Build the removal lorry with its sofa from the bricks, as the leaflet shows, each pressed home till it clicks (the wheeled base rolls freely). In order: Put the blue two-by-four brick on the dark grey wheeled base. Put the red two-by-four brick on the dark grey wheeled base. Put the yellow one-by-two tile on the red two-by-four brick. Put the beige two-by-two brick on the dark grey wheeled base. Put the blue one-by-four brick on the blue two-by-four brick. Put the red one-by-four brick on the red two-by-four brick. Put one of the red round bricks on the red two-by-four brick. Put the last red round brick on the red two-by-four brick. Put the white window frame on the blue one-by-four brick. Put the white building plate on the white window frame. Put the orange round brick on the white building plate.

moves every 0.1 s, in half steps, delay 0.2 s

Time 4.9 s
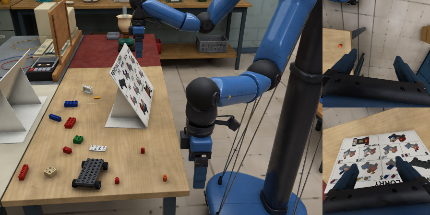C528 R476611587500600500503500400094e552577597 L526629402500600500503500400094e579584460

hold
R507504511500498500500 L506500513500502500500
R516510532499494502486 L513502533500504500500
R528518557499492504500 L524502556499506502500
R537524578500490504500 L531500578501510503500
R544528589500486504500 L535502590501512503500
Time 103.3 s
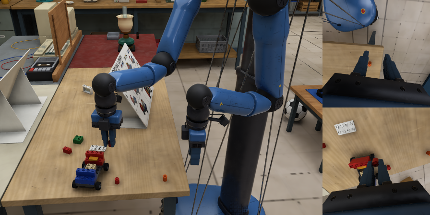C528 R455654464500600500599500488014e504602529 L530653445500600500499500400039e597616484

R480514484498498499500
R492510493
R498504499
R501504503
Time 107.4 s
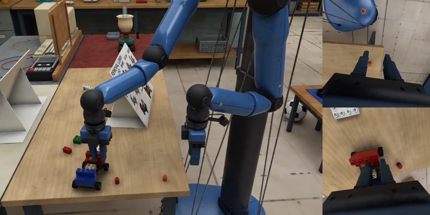C528 R448665458500600499599500490023e496593521 L530653445500600500499500400039e597616484

R500480500
R497464501500500500515
R497464503500504500500
R497474503500508500500
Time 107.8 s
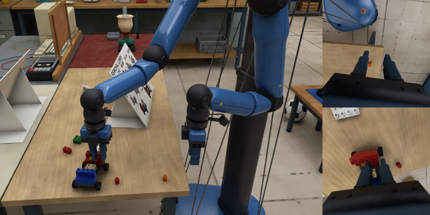C528 R448663458500600499599500490023e496593521 L530653445500600500499500400039e597616484

R499488502
hold
R500500500
hold
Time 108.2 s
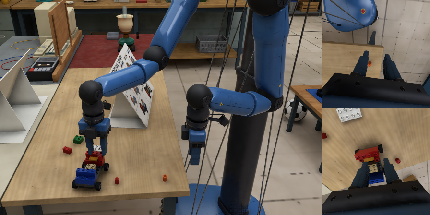C528 R447657458500600499599500486038e496594522 L530653445500600500499500400039e597616484

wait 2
B498501505
B493503519
B488505535
B485507544
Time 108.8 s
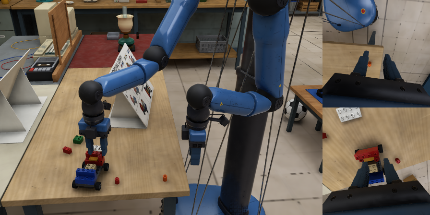C528 R448657457500600499599500487038e497594521 L531653445500600500500500400039e597616484

B486507541
B490505528
hold
hold
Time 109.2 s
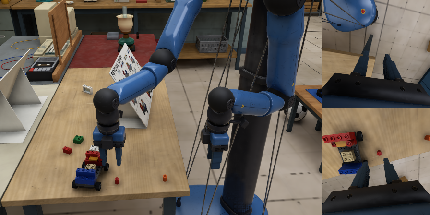C528 R464657443500600499600500499038e505594512 L548653440500600500511500401039e609616487

hold
hold
hold
hold
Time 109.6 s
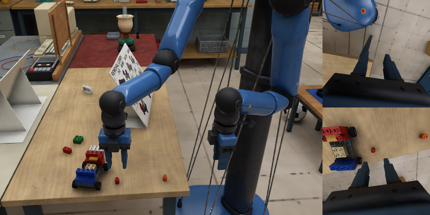C528 R467657441500600499600500501038e506594511 L550653440500600500513500401039e611616487

hold
hold
hold
R492504505500506500500
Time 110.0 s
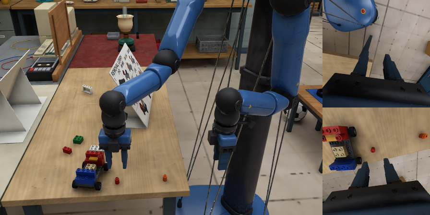C528 R467657441500600499600500501038e506594511 L551653439500600500513500401039e611616487

R490504509500514500500
R493504508500514500500
R495502507500512500500
R496502505
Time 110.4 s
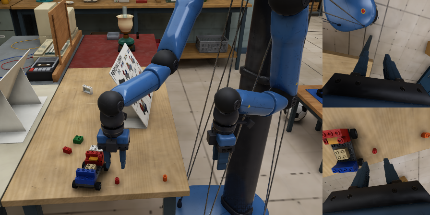C528 R465658442500600499600500495038e506594511 L550653440500600500513500401039e611616487

hold
hold
hold
hold
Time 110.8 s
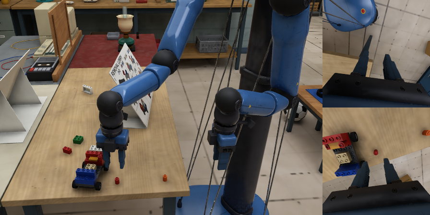C528 R464659443500600499600500490038e505594512 L550653440500600500513500401039e611616487

hold
R504498500
hold
hold
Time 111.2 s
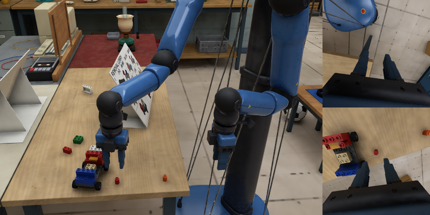C528 R464659443500600499600500490038e505594512 L550653440500600500513500401039e611616487

hold
R500518500
R500538500
R500548500
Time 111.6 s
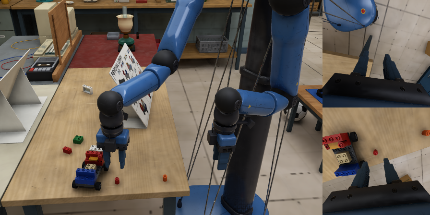C528 R465659443500600499600500490038e506594512 L550653440500600500513500401039e611616487

R501552498
R501550498
R499544497
R498534499
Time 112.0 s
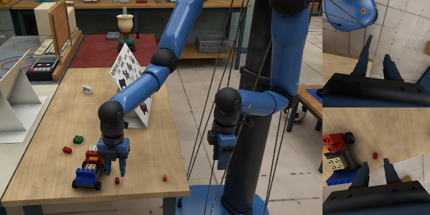C528 R465669443500600499600500490038e504592510 L550653440500600500513500401039e611616487

R500522500
R500512500
hold
hold
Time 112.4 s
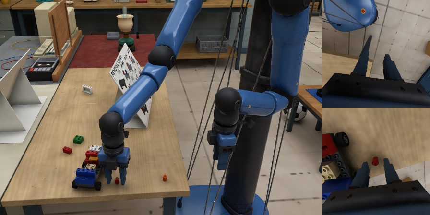C528 R465677442500600499600500490038e502588507 L550653440500600500513500401039e611616487

R501500503500500500462
hold
R500500500
hold
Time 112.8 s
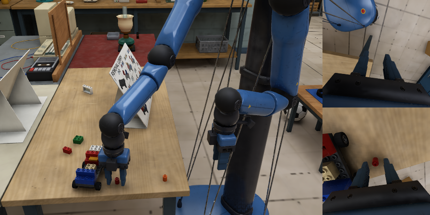C528 R465677442500600499600500490038e502588507 L550653440500600500513500401039e611616487

hold
hold
hold
hold
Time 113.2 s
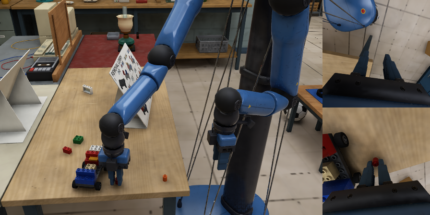C528 R465677442500600499600500490014e502588507 L550653440500600500513500401039e611616487

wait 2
R500474500
R501448503
R499424504
R491412507
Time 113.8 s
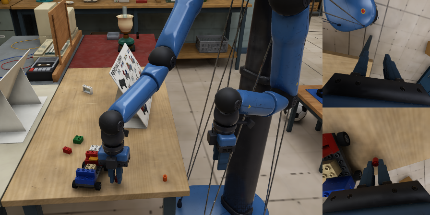C528 R464673442500600499600500490014e503589508 L550653440500600500513500401039e611616487

R464424523
R435446538
R414470547
R411490550500502500500
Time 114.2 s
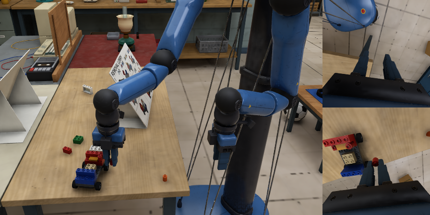C528 R459657446500600498600500490014e504594513 L550653440500600500513500401039e611616487

R421502545
R435504538
R458510527
R475514514
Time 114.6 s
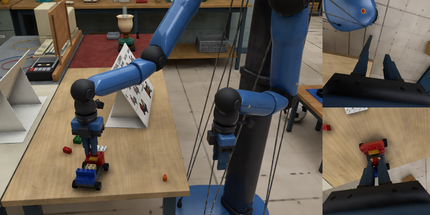C528 R441655456500600498599499489014e495592516 L550653440500600500513500401039e611616487

R490510505
hold
hold
R500500500
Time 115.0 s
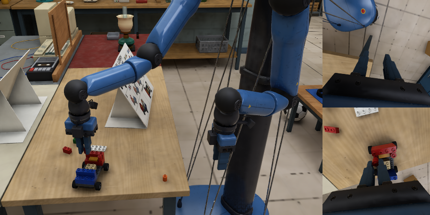C528 R436657459500600498599500489014e491589517 L550653440500600500513500401039e611616487

hold
R502500501
hold
R500500500
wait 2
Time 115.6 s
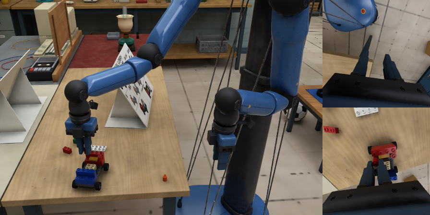C528 R436658459500600498599500489014e491590517 L550653440500600500513500401039e611616487

R500502500
R498504499
R499510497
R499516497
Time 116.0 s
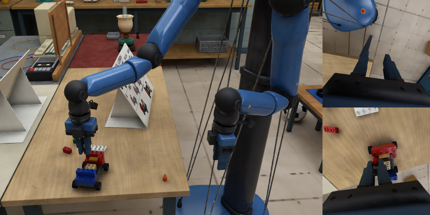C528 R436658459500600498599500489014e491589517 L550653440500600500513500401039e611616487

R500518500
R499516502
R500512504
R500506504
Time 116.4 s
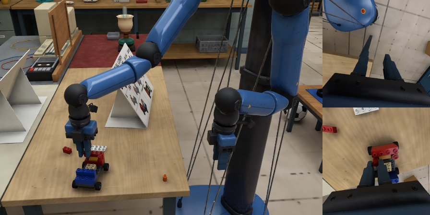C528 R436661458500600499599500489014e490588516 L550653440500600500513500401039e611616487

R501504503
R500504500
hold
R502502501
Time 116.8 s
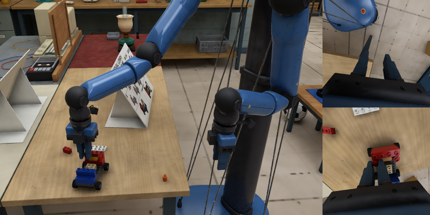C528 R436663459500600498599500489014e490589517 L550653440500600500513500401039e611616487

hold
hold
R503502499
hold
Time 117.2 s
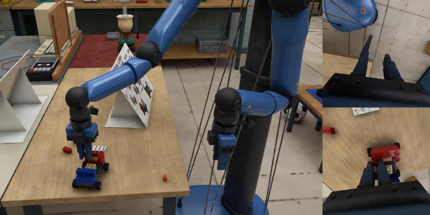C528 R436663459500600498599500489014e490589517 L550653440500600500513500401039e611616487

R503504499
R502506501
R501508503
R502510501
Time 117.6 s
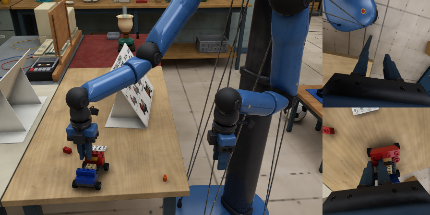C528 R436664459500600498599500489014e490589516 L550653440500600500513500401039e611616487

hold
hold
hold
R500504500501500498515
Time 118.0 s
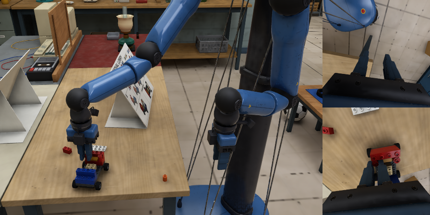C528 R436664459499600499599500489014e490588516 L550653440500600500513500401039e611615487

R500504500501500498509
R502504501500500500500
R501504503
hold
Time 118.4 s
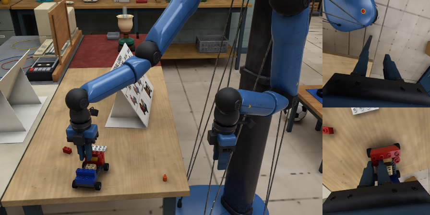C528 R436664459500600499599500489014e490587516 L550653440500600500513500401039e611616487

hold
R500496500 L496500499500502500500
R501476503 L476498495499512502500
R507458509500502500500 L453498493499524502540
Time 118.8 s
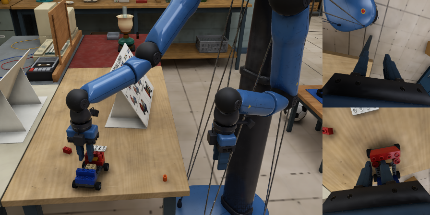C528 R436665459500600499599500489023e490588516 L550653440500600500513500401039e611616487

R523462530498506499500 L436498489501534503540
R539474549496512499500 L424498486501538503540
R551484564496514500500 L416500486500544504540
R560490574497516501500 L405504486500550506540
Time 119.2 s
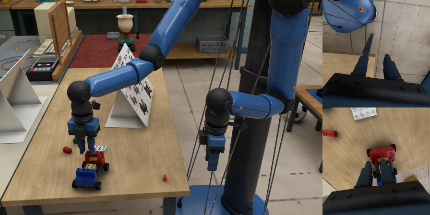C528 R438659460500600498599500488023e494594521 L543653438499600500500500400039e605617481

R567494578497518501500 L399504484500552506532
R569492579496518500500 L397502483502552505500
R569492577496516499500 L398502481502552505500
R571490573496514499500 L397502479502554505500
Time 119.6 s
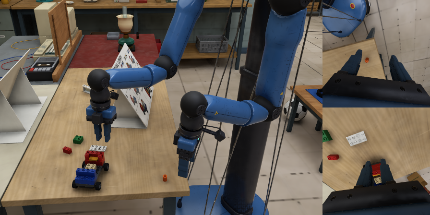C528 R451655477498600495597501475023e508609536 L520654434496600502460500408077e589619471

R573488574496514500500 L396500480502554505500
R571488578497516501500 L397498483503554503500
R567490583498516499500 L399496484503552503500
R565492584499514497500 L401496484505552504500
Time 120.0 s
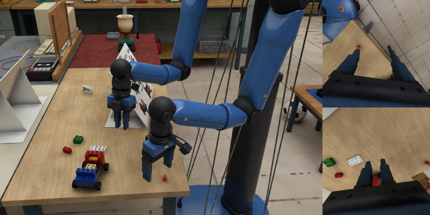C528 R467653494497600491594500465023e524617552 L497654430495600506427500432081e570615461

R560492586501514498500 L403498485505552504500
R556492591503516499500 L404498483503552503500
R545498596506514496500 L409498485503548503500
R529506599508514495500 L421500488503540503500
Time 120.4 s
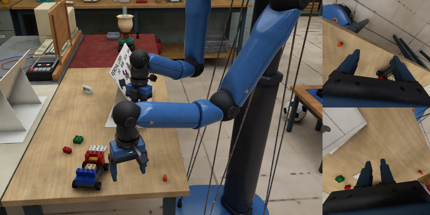C528 R481650512496599490589499454023e540619568 L475654427497599512406501467081e549605453

R515514591508512495500 L440502490501532503500
R505518577508510496500 L456500492501524503500
R500516562508508496500 L472500494502514501500
R500510547506506496500
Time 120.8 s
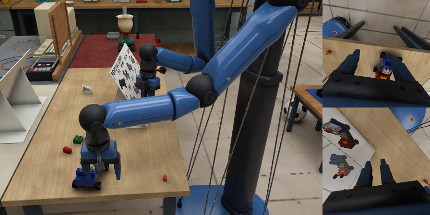C528 R488651531497600494584499446023e554616576 L459654424500599515400500496081e531589447

R500506528503504497500
R502502511
R501500503
L500500500
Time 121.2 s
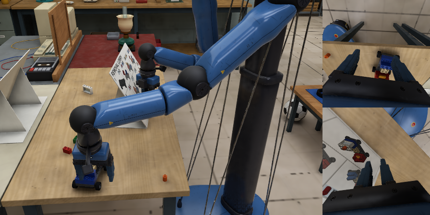C528 R488654543500600498581499441023e559616575 L454654423501599516400500505081e526583445

hold
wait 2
R497500501
hold
hold
